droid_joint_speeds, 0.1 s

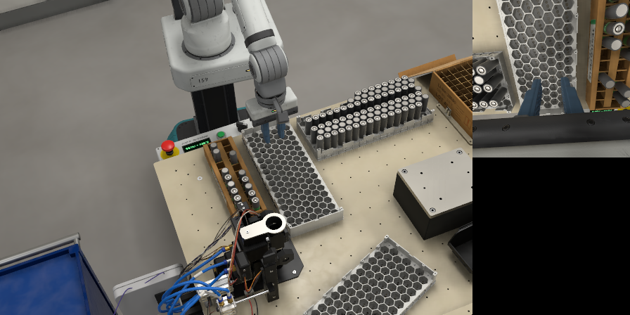R joints -9 24 106 0 50 1, 557 83 115, 0 1 -100, 14 -99 -1, 26. Torso joints 430. Camera 1484 -107 1144, -65 6 -76, 21 97 -9

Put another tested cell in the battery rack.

[0.39, 0.12, -0.22, 0.00, 0.09, -0.39, 0.76, 0.000]
